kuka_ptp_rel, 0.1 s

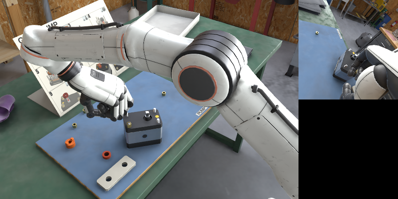R joints -5 46 59 -69 133 96, 659 -44 114, 0 1 -100, -77 -64 0, 9, tips 24 45 155, 25 89 157, 9 62 105, -14 57 93, -31 55 84. Torso joints 505. Base. Camera 199 396 708, 44 -62 -64, -82 -58 0

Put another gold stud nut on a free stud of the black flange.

PTP_REL {A1 -0.59, A2 -0.46, A3 1.06, A4 -0.26, A5 -2.51, A6 -1.17}
GRIP(9.5)
